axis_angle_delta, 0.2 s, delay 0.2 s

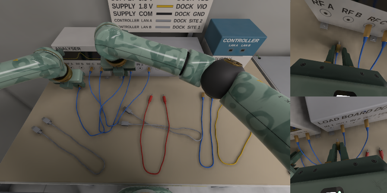R 554 88 91, 40 -1 -92, 1 -100 1, 11. L 554 297 20, 40 1 -92, 0 -100 -1, 22. Base. Head 0 54. Camera 152 0 474, 59 0 -80, 0 -100 0

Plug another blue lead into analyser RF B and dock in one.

right position: 0.0 0.0 0.0; gripper: 0.0
left position: 0.0 0.1 -0.5
base: 0.0 0.0 0.0
head: 0.0 -0.1
